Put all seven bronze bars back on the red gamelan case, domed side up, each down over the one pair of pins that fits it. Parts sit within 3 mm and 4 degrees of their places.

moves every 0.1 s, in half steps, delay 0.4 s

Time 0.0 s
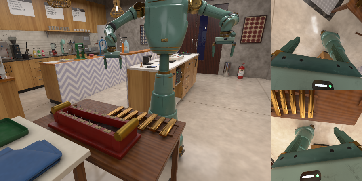C519 R451556543500600500402500519110e440476611 L650536526500600501402500520110e691467584

hold
R500482500 L500484500
R501456499 L496458499
R505426497 L487432494
R510406495 L478416486
R515394489 L468410479
R520392483 L459414471
R526394480 L450422466
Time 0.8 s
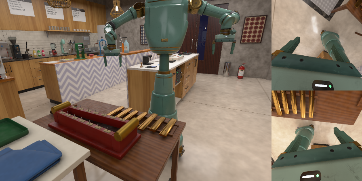C519 R451550543500600500402500519110e439474612 L650531526501600500402500520110e692465584

R530396476 L443426462
R535400473 L440430459
R539400471 L437432457
R541402469 L437436457
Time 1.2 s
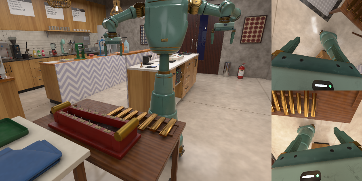C519 R455528541500600499402500519110e436466611 L642512520501600500402501520110e690462577

R542404468 L437436457
R542402468 L435434458
R542404471 L435434458500500503500e447448442
R537416474 L444442463e454446453
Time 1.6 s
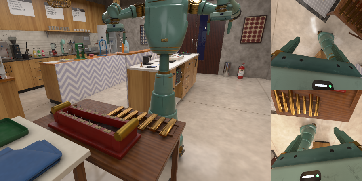C519 R462506535500600499402500519110e436458604 L629498511501600500402501520110e681461562

R530432479 L456454471e461456465
R518460489 L474474484
R508482497 L488488495
hold
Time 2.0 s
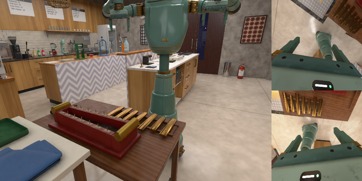C519 R471486528500600500402500519110e439448594 L616484502501600501402500520110e670452549

hold
hold
R500502500 L500502500
R500510500e497500503 L500510500e504492501
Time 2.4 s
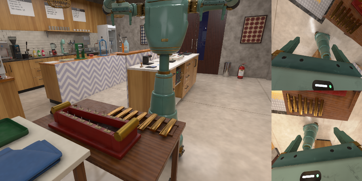C519 R474479526500600500402500519110e442442589 L611479499500600501402500520110e664446544

R501522501e496504504 L499522501e507492501
R500532503e495512506 L500532503e509504502
R499540501e496520504 L501540501e507516501
R500546500e496528504 L500546500e507522501
